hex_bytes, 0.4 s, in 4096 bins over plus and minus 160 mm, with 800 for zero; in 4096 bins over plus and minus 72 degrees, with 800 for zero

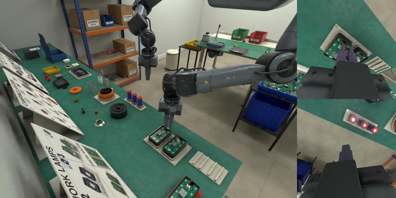R -3 404 787, -1 100 0, -98 0 20, 0. L 90 503 518, -3 99 -10, 96 0 -28, 10. Base. Camera 575, 0 57 82, 100 0 0

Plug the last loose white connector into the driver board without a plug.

800800800800800800FFF7D376787B8926B9AC1F0D800800800
